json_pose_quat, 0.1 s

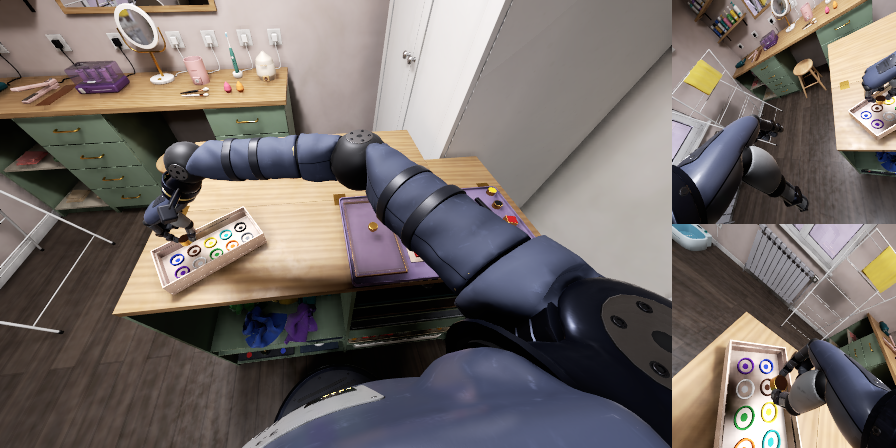R 553 196 83, -1 0 -100, 25 97 -1, 11, tips 15 28 125, 15 64 126, 6 45 63, -10 43 56, -22 42 51. L 381 422 309, 0 0 -100, -97 -26 0, 96, tips 15 12 123, 21 -106 124, 4 -106 125, -13 -107 122, -28 -104 102. Camera 120 -27 535, 58 -23 -78, -37 -93 0
{"right": {"position": [0.553, 0.196, 0.083], "rotation": [0.004, -0.128, -0.992, 0.003], "gripper": 0.011, "thumb": [0.015, 0.028, 0.125], "index": [0.015, 0.064, 0.126], "middle": [0.006, 0.045, 0.063], "ring": [-0.010, 0.043, 0.056], "little": [-0.022, 0.042, 0.051]}, "left": {"position": [0.381, 0.422, 0.309], "rotation": [0.001, -0.794, 0.608, -0.001], "gripper": 0.096, "thumb": [0.015, 0.012, 0.123], "index": [0.021, -0.106, 0.124], "middle": [0.004, -0.106, 0.125], "ring": [-0.013, -0.107, 0.122], "little": [-0.028, -0.104, 0.102]}}

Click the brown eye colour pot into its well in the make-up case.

{"right": {"position": [0.559, 0.201, 0.075], "rotation": [0.000, -0.129, -0.992, 0.001], "gripper": 0.000, "thumb": [0.016, 0.040, 0.121], "index": [0.016, 0.052, 0.122], "little": [-0.021, 0.041, 0.052]}, "left": {"position": [0.381, 0.421, 0.309]}}
